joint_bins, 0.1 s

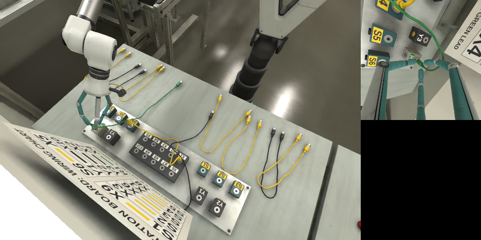R joints 89 72 -101 87 -111 47 -143, 663 -482 89, 57 -12 -81, 80 -16 58, 24, tips 0 -22 199, 14 8 199, -15 9 199. Torso joints 408. Base. Camera 772 -46 688, -40 -22 -89, -45 89 -2

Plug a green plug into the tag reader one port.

128 128 128 128 128 128 128 37 128 128 128 128 128 128 128 128 128 128 128 128 128
